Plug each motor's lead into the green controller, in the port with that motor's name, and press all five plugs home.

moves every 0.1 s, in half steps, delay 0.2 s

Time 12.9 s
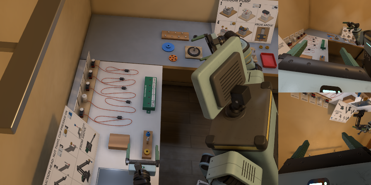C552 R588777544406512467535539415110e687831551 L514786403505507600600501495110e554845332

hold
R500496500 L500494500e504490489
R501482498e496490501 L502482501e508470471
R503468499e493478502 L503468499499500502500e511450462
R503454499501500503500e492464504 L501456498e511436462
R502444501e493454508 L501444498e508428465
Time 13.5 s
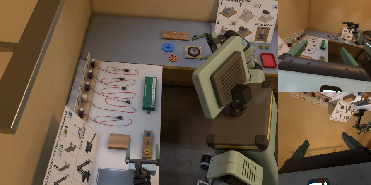C552 R588772544406511467535539415110e686828551 L514781403505507600600502495110e555839327

R500446500e494454506 L503446499502500501500e507432473
R500500500 L500500500500500500500
hold
hold
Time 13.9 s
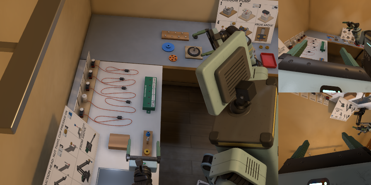C552 R588767544406511467534540415110e685823552 L514777403506507600600501494110e556832324

hold
hold
hold
B501500501
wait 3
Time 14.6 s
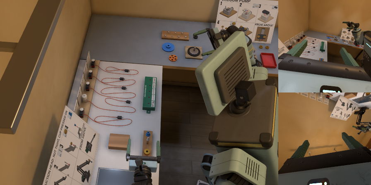C552 R588767544406511467534540415110e685823553 L514777403505507600600502494110e556832324

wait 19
B499500499
B500500500
hold
hold
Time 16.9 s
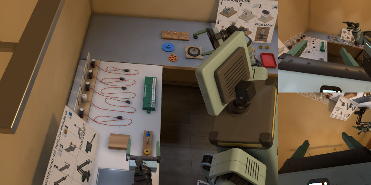C552 R588767544406511467534540415110e685823552 L515776403506507600600502494110e556832324

hold
hold
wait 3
L498490529512498502500
L499478559523498502500
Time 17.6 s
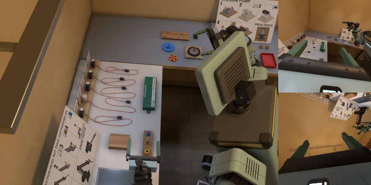C552 R588767544406511467534540415110e685823553 L514776403505506600600502495110e556832324

L498474573527498501500
L499474571528496503500
L500474568528496503500
L500474568528496503500
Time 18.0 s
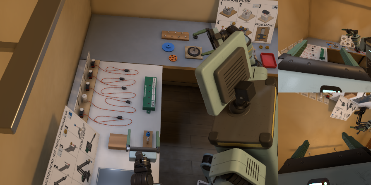C552 R588767544406511467534540415110e685823553 L514772417503488599600504497110e553838335

L500474568529496502500
L501476564527496501500
L501484539516498501500
hold
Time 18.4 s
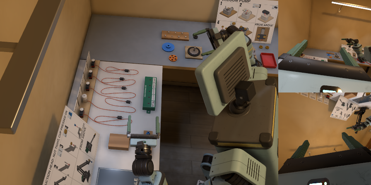C552 R588767544406511467534540415110e685823553 L514766433501466594600506501110e552844350

hold
hold
R500498500 L500500500
R502490501e497494501 L500488500e499488496
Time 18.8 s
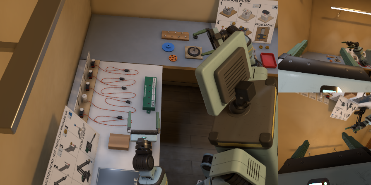C552 R588767544406511467534540415110e685823553 L514765433501465594600506501110e552845352

R503472499e494482500 L503470499499500502500e498466487
R503456499501500503500e493466502 L503454499e499446478
R503446499e494454504 L503446499501500503500e497438478
R502446501e496452505 L502446501e498440482
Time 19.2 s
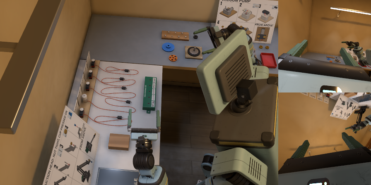C552 R588760544406510467534540415110e684819553 L514757433501465594600507501110e551838350

R502450501e497456503 L500450500e502444488
R500458500e498460499 L500458500e508448490
R500462500500500500500e501460496 L500462500e511450491
R498464499e504460495 L500464500e513450492
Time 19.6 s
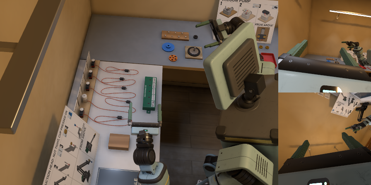C552 R589749544406510467534540415110e683809554 L515747433502465594600508501110e552825347

R497474501e503466491 L497476501499500497500e521456495
R495494502499500497500e504482489 L495498502e523472495
R495506502e502494494 L495508502499500497500
hold
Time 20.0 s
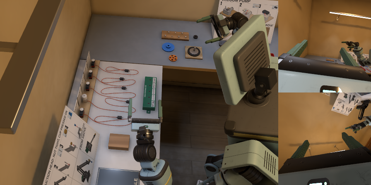C552 R588745544406510467534540415110e683802552 L514743433501465594600506501110e556816345

hold
hold
R501498498500500500500
R500498500 B504499502
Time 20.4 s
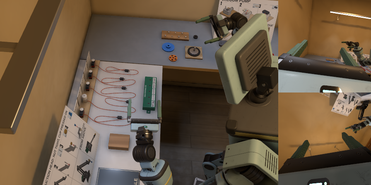C552 R588745544406511467534540415110e684803552 L514744433501466594600506501110e556816345

B513496508
B526492516
B538489522
B547487528
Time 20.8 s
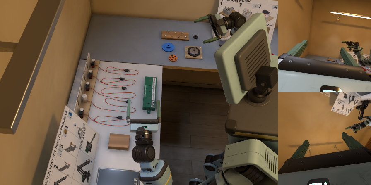C552 R581745545407510465536540416110e676802556 L510743432499465594600506504110e553816346

L495502502 B554485532
B559483535
B561483536
B560483536
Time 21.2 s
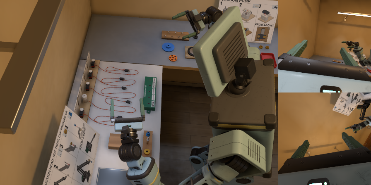C552 R545745553411511455545540420110e644802572 L486743433488466593599506514110e541816351

B557484534
B551486531
B543488526
B533491520
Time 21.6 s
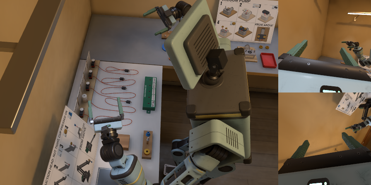C552 R514745557416511447552539424110e607802586 L467744432480466592597506523110e527816355

B522494513
B510497506
hold
hold
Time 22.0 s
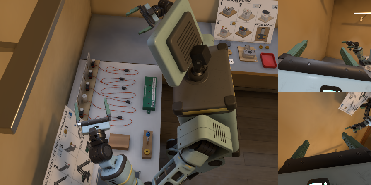C552 R499745557418511443556539427110e590802590 L457744431476466591596506527110e521816357

hold
hold
hold
hold
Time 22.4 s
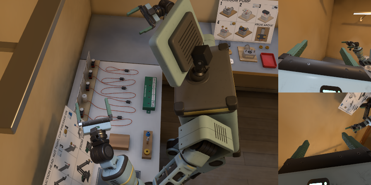C552 R500745557418511444555540427110e591802590 L458744430476466591596506527110e522816357

hold
hold
hold
R488522492509486499500
R476542483518472496500
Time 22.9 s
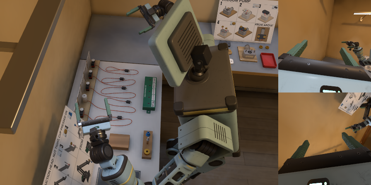C552 R500745557418511444556540427110e591802590 L458743430476466591596506527110e521816357

R473548480520468496500
R476546477520468498500
R481544476519466500500
R483542477519466500500
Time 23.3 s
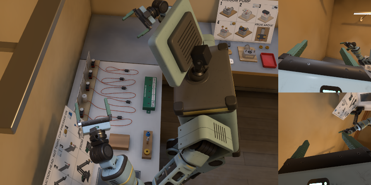C552 R496754554431520431569546444110e587798593 L458743431476466591596506527110e521816357

R485542476517466500500
R488542475516466501500
R488542475516466503500
R489542477516466503500
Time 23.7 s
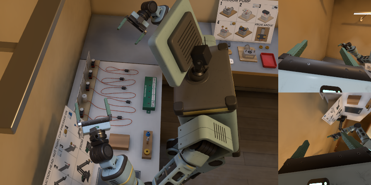C552 R492764548453532418581553474110e581791596 L458743431476466591596506527110e521816357

R491540478516466503500
R493540478513464505500
R493542478513464505500
R493544478514464503500
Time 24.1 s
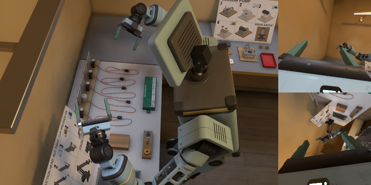C552 R490773543475541412583556503110e573785598 L458743431476466591596506527110e521816357

R495544479514464503500
R496546482514464503500
R497548484515466501500
R496550486515466501500
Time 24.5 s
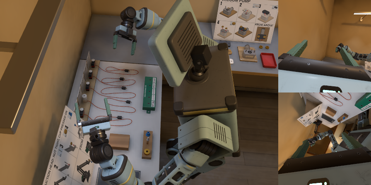C552 R489783539499550413577556531110e559789594 L458743431476466591596506527110e521816357

R496552486515464499500
R496554486518464498500e448498478
R495556490520468496500e456482487
R496558494523470495500e460476488
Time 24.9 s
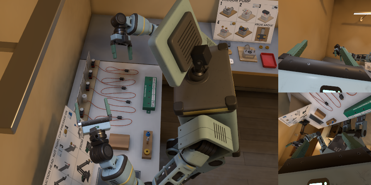C552 R488794536522559423566550557110e547791588 L458744431476466591596506527110e521816357

R498562495525472494500e461476484
R497562497526474492500e462478483
R496564499528474493500e460478482
R496564499530476491500e460478480
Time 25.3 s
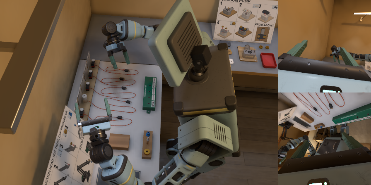C552 R487806535538569439555537575110e538786585 L458743431476465591596506527110e522816357

R499562502529476491500e461480478
R502564505525474490500e462484474
R509568510517470487500e465490473
R514568515512468485500e466492471
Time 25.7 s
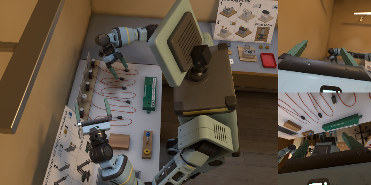C552 R487820535553576463541516590110e529782580 L458743430476465591596506527110e521816357

R514574520512466485500e467496467
R512570521512468489500e469498468
R508544513508482494500e481500481
R502516505503494499500
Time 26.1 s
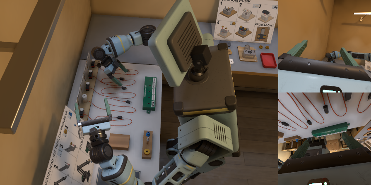C552 R490837540569571488516502599110e522781573 L458743431476466591596506527110e521816357

hold
hold
R499520504502502501460e496500494
R495542507503502499460e490500486
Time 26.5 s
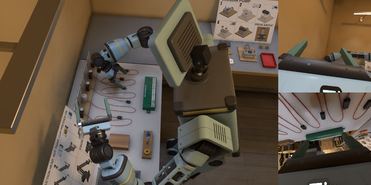C552 R490839540570571490513500599110e521781572 L458743431476466591596506527110e521816357

R495550509503502499460e487502483
R495548507502500501460e487506483
R496546505500500500460e491512482
R497546501500502500468
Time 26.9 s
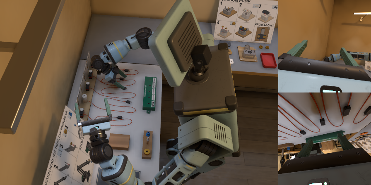C552 R489849542571570491514499599060e519782569 L458744431476466591596506527110e522816357

R499540502
R498532499
R500524500
R500516500
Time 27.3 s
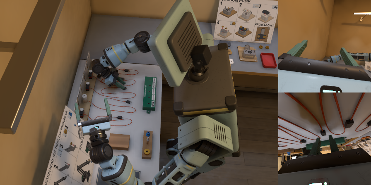C552 R489856543571570490515498599028e517786565 L458743431476466591596506527110e521816357

R500508500
hold
hold
R500504500500500500472
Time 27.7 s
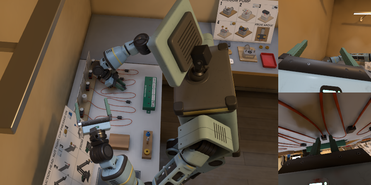C552 R489859543571570491515498599028e517787564 L458743430476466591596506527110e521816357

hold
R499504497499500502500
hold
hold
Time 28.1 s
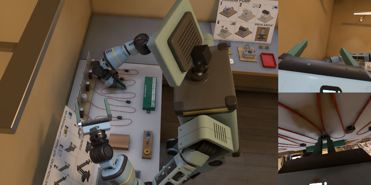C552 R489859543571570491515498599015e517787564 L458743431476466591596506527110e521816357

hold
R501484496495496507500
R504466495490490511500
R506458494486484516500
R511462493483480519500
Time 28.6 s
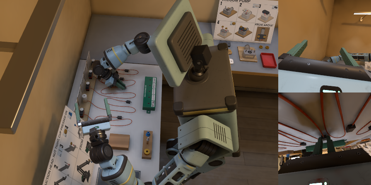C552 R489856542568573491511501599015e519785568 L458743430476466591596506527110e521816357

R511466491481480523500
R514470490481480523500e534470543
R517470487480478523500
R520472486480478523500
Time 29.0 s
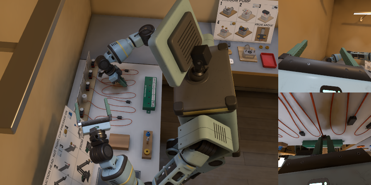C552 R492848540556582491494515599015e526779578 L458743430476466591596506527110e521816357

R520476484482478521500
R520478484482478521500
R523480483480480523500
R524482481480480523500
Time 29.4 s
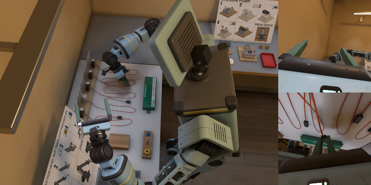C552 R496843537543589488474526593015e534775585 L458743430476466591596506527110e522816357

R524486481481478523500
R524488479481478523500
R526488479480478523500
R526490479480478523500
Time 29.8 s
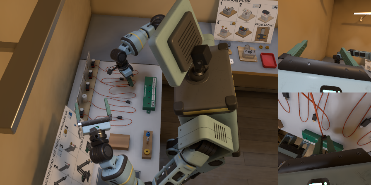C552 R502839532528594479451532581015e543773591 L458743430476465591596506527110e522816357

R526492479481480523500
R527492478482480521500
R527494478480478521500
R526496479480478523500
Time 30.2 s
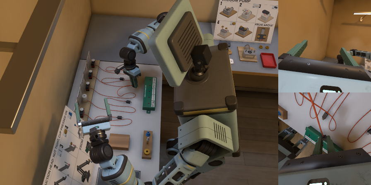C552 R508838527516594470433533567015e552772596 L458743430476465591596506527110e522816357

R526498479481480523500
R527498478481480523500
R527500478480478523500
R524500479480478523500
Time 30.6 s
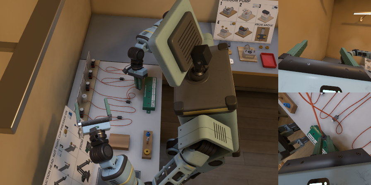C552 R513837522507591460420529552015e561771599 L458743431476466591596506527110e522816357

R524502479481478523500
R527504478481478523500
R527506478480480523500
R524508479480480523500
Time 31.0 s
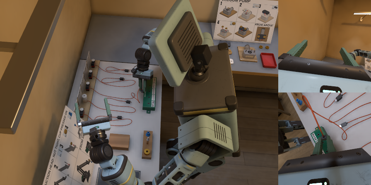C552 R518838517499585448408520533015e569770600 L458743430476466591596506527110e522816357

R524510479481478523500
R524512479482480521500
R522516480483482519500
R519520483488486517500
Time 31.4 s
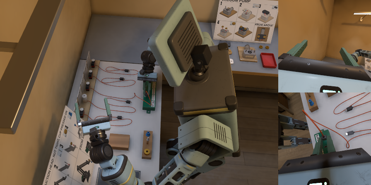C552 R524840512495575434401506514015e574770601 L458743430476466591596506527110e522816357

R511514491493492508500
hold
R500500500500500500500
hold
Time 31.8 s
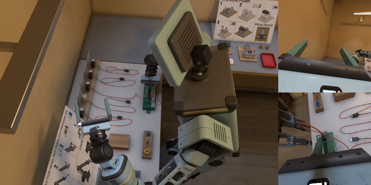C552 R526843510495572431400501509015e575771601 L458743431476466591596506527110e522816357

hold
R500502500
R499510497499500502500
R500520494
R502524494
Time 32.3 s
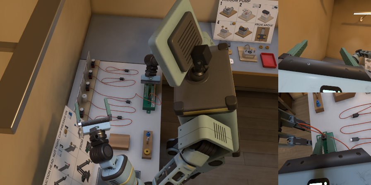C552 R526843510494572431400500509015e574771601 L458743430476466591596506527110e522816357

R501522496
R501518498
R500514500
R500512500
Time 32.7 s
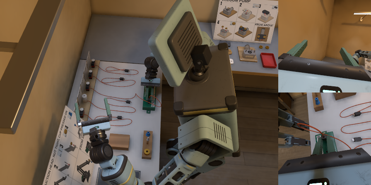C552 R526848509494572431400500509015e572774600 L458743430476466591596506527110e522816357

R500514500
R499516502
R499518502
R499518502
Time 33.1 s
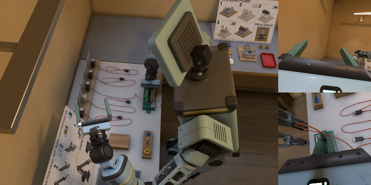C552 R526850509494571430400499509015e572775600 L458743430476466591596506527110e522816357

hold
hold
hold
R499512502e490500499
R500514500
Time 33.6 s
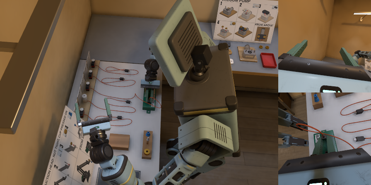C552 R526851509494571430400499509015e571775600 L458743430476466591596506527110e522816357

R500516500
hold
hold
R500508500
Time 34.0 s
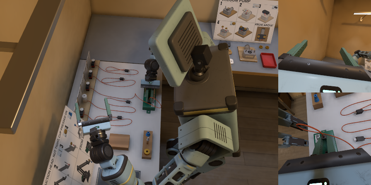C552 R526851509493571430400499509015e571775600 L458743431476465591596506527110e522816357

R500502500
R500500500
hold
hold
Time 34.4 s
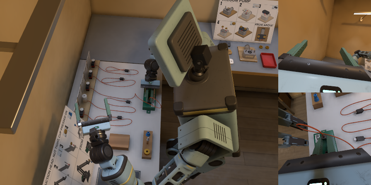C552 R526851509494572431400500509015e571775600 L458743430476466591596506527110e521816357

hold
R500500500500500500513
hold
hold
hold
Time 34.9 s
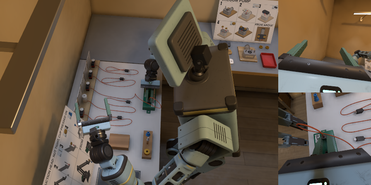C552 R526851509494572431400499509028e571775600 L458743430476466591596506527110e521816357

R501498504500500500518
R499484521503502497500
R498470537506506494500
R495466540511514487500
